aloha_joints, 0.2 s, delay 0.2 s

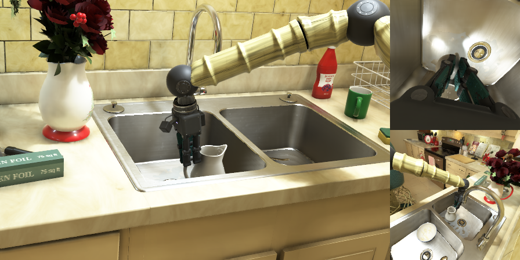R joints 120 36 35 80 -61 -73 -20, 837 -397 892, -14 -13 -98, 71 -70 -1, 11. Torso joints 583. Camera 400 843 1549, 30 -87 -40, -92 -37 10
[2.098, 0.635, 0.613, 1.402, -1.057, -1.277, -0.356, 0.09, 0.583]

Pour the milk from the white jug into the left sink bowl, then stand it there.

[2.060, 0.630, 0.610, 1.396, -1.069, -1.248, -0.349, 0.00, 0.584]
